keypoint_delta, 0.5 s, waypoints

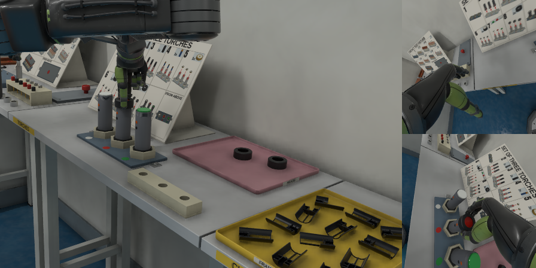R -174 295 1151, 0 100 0, -12 0 99, 40, tips 15 20 124, 24 76 125, 6 76 125, -10 42 56, -22 42 51. L -550 240 1318, 1 100 0, -46 0 -89, 96, tips 15 12 123, 21 -106 124, 4 -106 125, -13 -107 122, -28 -104 102. Base. Camera 422, 2 31 95, 100 -7 0

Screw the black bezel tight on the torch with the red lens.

R500501501461501527538501472t501516497i499491499m500491498r500500500l501499500 L501500500498500500498501500 B500500500
